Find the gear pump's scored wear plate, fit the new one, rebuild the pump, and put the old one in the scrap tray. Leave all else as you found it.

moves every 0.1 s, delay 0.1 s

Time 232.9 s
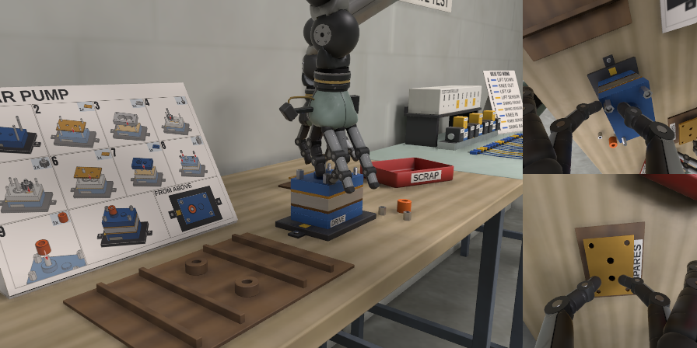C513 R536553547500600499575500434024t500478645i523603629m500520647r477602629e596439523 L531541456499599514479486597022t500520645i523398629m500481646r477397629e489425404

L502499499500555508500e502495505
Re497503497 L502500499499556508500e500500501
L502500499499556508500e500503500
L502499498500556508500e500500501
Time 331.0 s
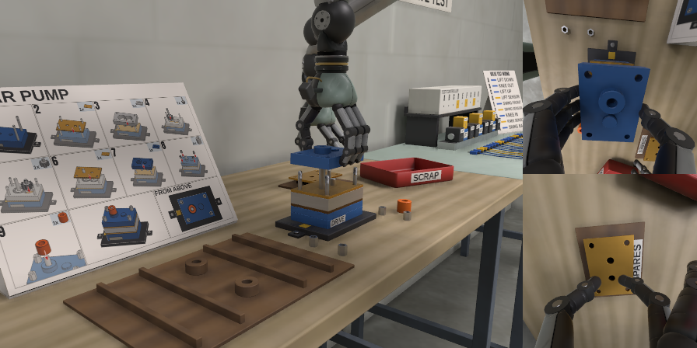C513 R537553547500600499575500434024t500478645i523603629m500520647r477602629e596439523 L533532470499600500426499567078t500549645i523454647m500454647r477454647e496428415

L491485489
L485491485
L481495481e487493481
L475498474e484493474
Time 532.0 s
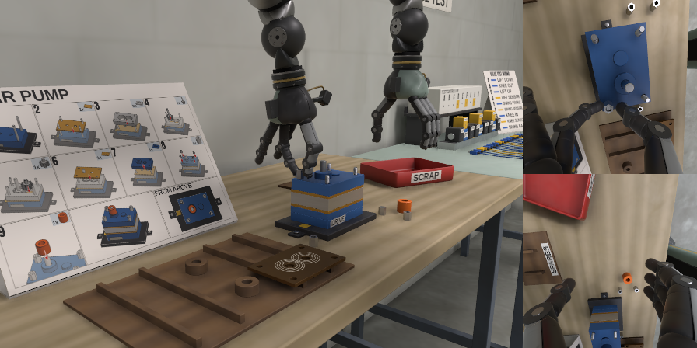C513 R579535508500600499575500433103t500439645i523559647m500559647r477559647e636427539 L520541464515599501555493417013t500515645i523397628m500485646r477396628e489447399

Lm500510496
Lt500498499
Lt500496499
Lt500495498
Lt500494498
Lt500494497
Lt500494497
hold
L501499498500501500500
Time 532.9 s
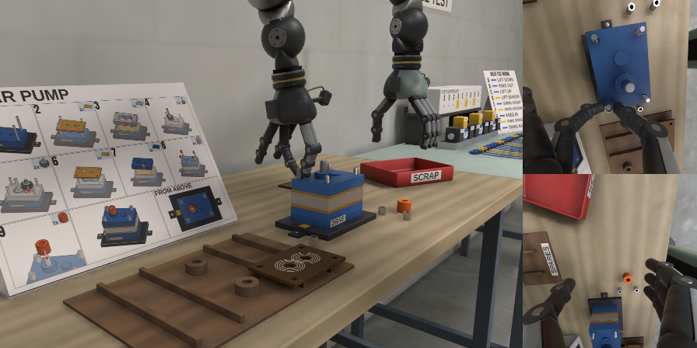C513 R579535508500600499575500433103t500439645i523559647m500559647r477559647e636427539 L520541464515599501555493417009t500513645i523396628m500486646r477396628e489447399

L500499499501508501500
L499499499503519501500e500492505
L499499499505535500500
L499499499507549500500
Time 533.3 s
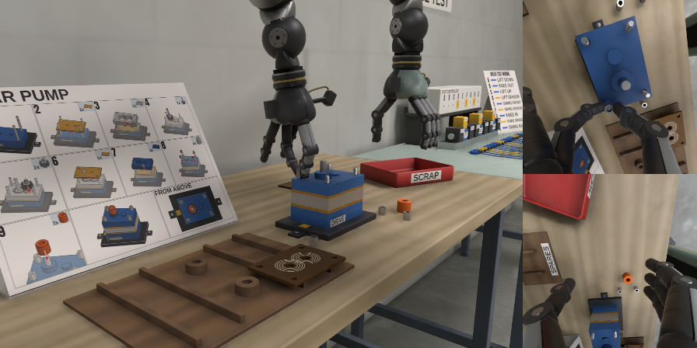C513 R579534508500600499575500433103t500439645i523559647m500559647r477559647e636427539 L520542464514599501527497404009t500513644i523396628m500487646r477396628e489445400

L499499499507554501500t500500501
L499498499508555501500e500485508
L499498499508555500500
L499499499507557500500t500497500
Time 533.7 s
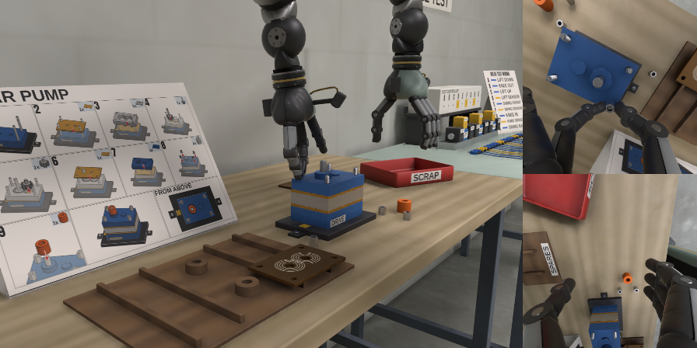C513 R579535508500600499575500433103t500439645i523559647m500559647r477559647e636427539 L519542465514599500447508416010t500515646i523396628m500487646r477396628e489439402

L499499499507557500500t500495499e502485508
L499499499508555500500t500493498
L500499499508556500500
L500499500508556501500e504483510
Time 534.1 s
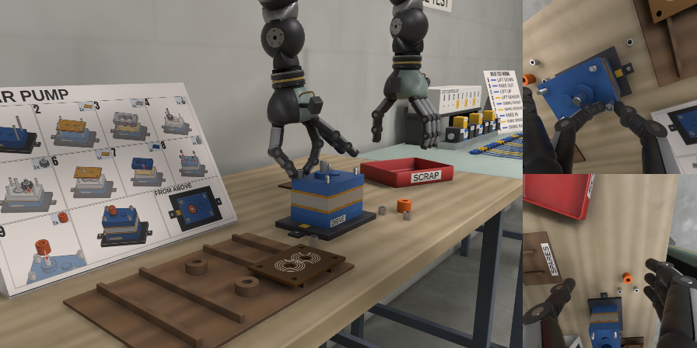C513 R580535508500600499575500433103t500439645i523559647m500559647r477559647e636427539 L519542466514599499404513476010t500514646i523396628m500487646r477396628e489434404

L500499500508556500500t500498498
L500499499508557500500t500497497
L501499499508556500500t500497496
L501498499508556500500t500496496e505482510
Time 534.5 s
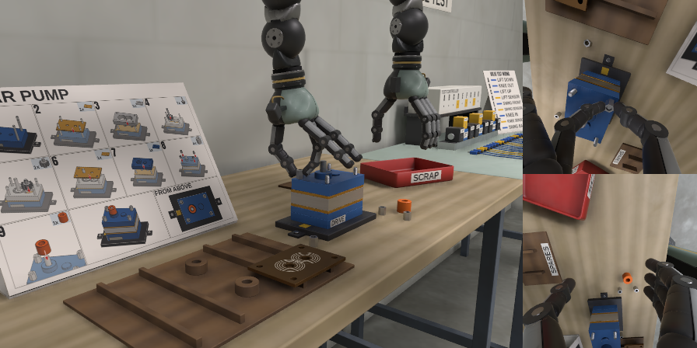C513 R579535508500600499575500433103t500439645i523559647m500559647r477559647e636427539 L520542466513599500426510567010t500514645i523396628m500487645r477396628e491426408

L500498499508556501500t500495497
L500498499508556501500t500494498
L500498500508556500500t500493500e504494505
L501499500508556500500t500494501e501501501
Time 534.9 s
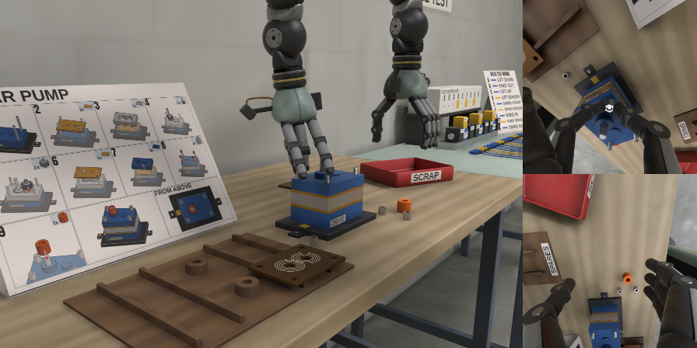C513 R579535508500600499575500433103t500439645i523559647m500559647r477559647e636427539 L520541466512599500491501600009t500514644i523396628m500487646r477396628e493420411

L501499500508556500500e500503500
L501499499507556501500e501501502
L501499499508556501500e501501501
L501499499508556500500e501500501
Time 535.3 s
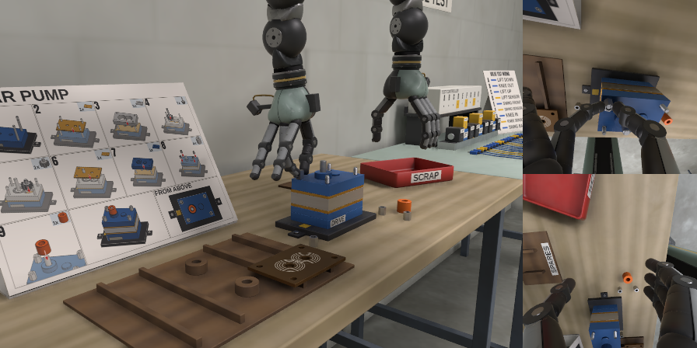C513 R579535508500600499575500433103t500439645i523559647m500559647r477559647e636427539 L521541466512599501577490563008t500512646i523396628m500487645r477396628e493419412

L501500498507556500500e500499501
L501500498507553500500t500502499
L501500498506540500500t500503498
L501499499504525500500t500504498
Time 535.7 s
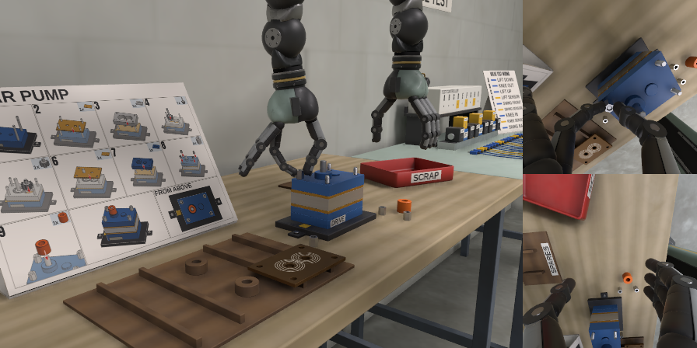C513 R579535508500600499575500433103t500439645i523559647m500559647r477559647e636427539 L521541465513599501599487498010t500514646i523396628m500487645r477396628e494418412

L502499499502512500500t500501497
Lt500497497
Lt500493497
hold
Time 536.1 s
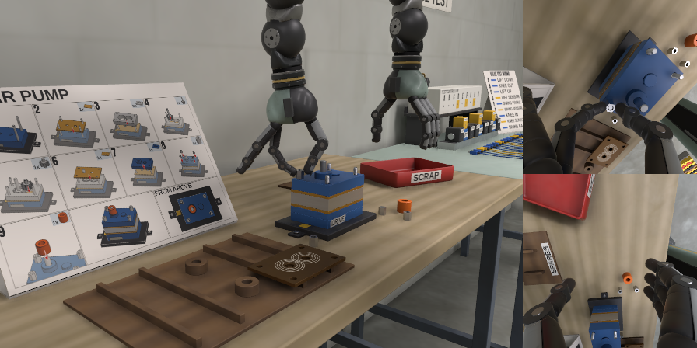C513 R579534508500600499575500433103t500439645i523559647m500559647r477559647e636427539 L520541465513599502598487482011t500515643i523396628m500487645r477396628e495416413

Lt500498501m500506498
Lt500500501m500502499
Lt500501500m500501500
Lt500501499m500500499
Lt500502499m500500499
Lt500502500
Lt500502500m500499500
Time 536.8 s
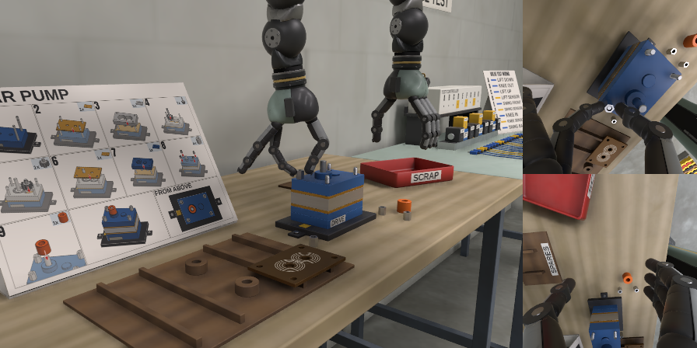C513 R579535508500600499575500433103t500439645i523559647m500559647r477559647e637427539 L521541465513599502598487482015t500517644i523396628m500485645r477396628e495416413

Lt500501500
hold
Lm500501500
hold
Lm500502500
L500498499
L500492499
L501485499m500502499
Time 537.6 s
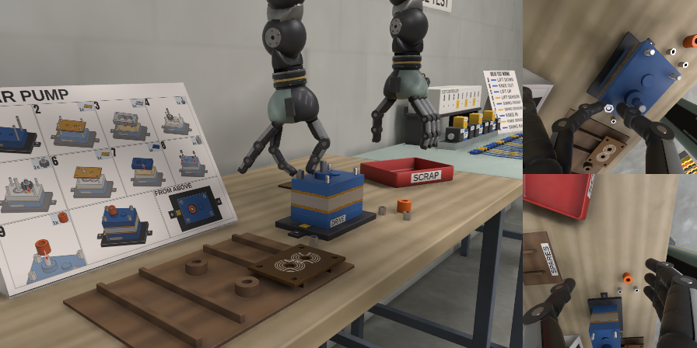C513 R579535508500600499575500433103t500439645i523559647m500559647r477559647e636427539 L521540465513599502598487483017t500518644i523396628m500484646r477396628e495415413

L501479498500499500500
L501478498499496500500t500501500m500498500
L501483495498490501500t500502501i500501501m500496501r500501501
L501490493498484501500t500503501m500495501
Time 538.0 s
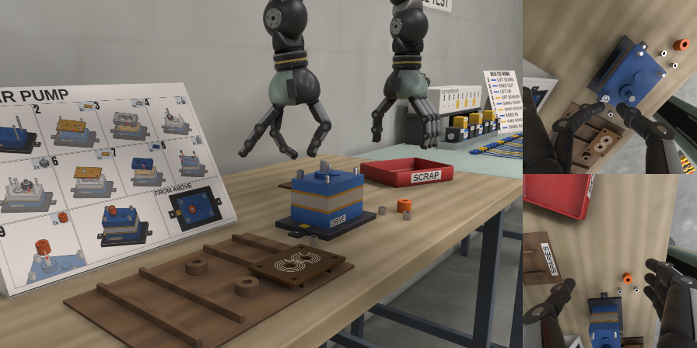C513 R580535508500600499575500433103t500439645i523559647m500559647r477559647e636427539 L521532465513599501599488490018t500519644i523396628m500484645r477396628e494410411

L501495491498479501500m500497501
L501499489497474501500m500498501
L501500486496467501500
L502500485496461502500
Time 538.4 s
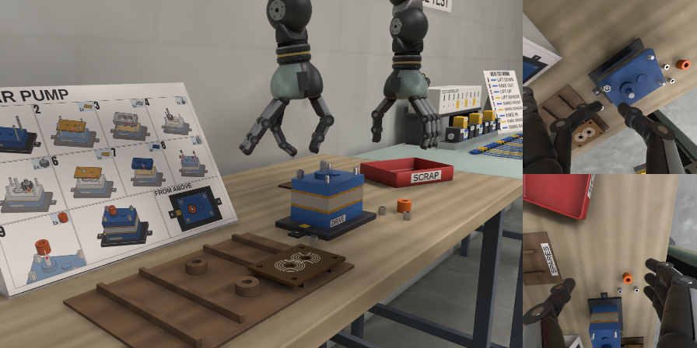C513 R579535508500600499575500433103t500439645i523559647m500559647r477559647e636427539 L522531461510599502595490531023t500521644i523397629m500480647r477397629e491411406

L504499484496459502500
L504499483496458502500
L503500483496458502500e494508490
L502501483497457502500e495507491
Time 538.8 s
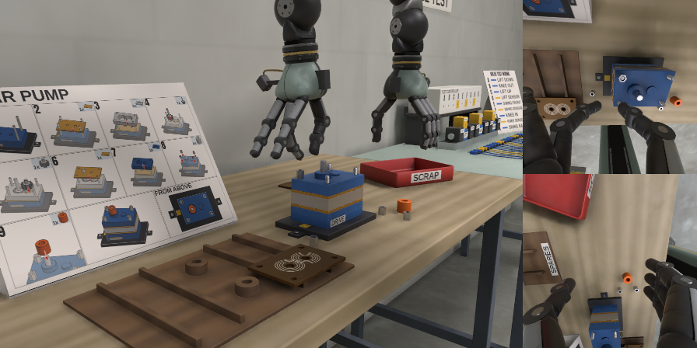C513 R579535508500600499575500433103t500439645i523559647m500559647r477559647e636427539 L523531455507600501564495577023t500521644i523397629m500480647r477397629e488415402

L502500483497456502500
L502499484498457502500
L502499484498458502500
L502499484498457502500
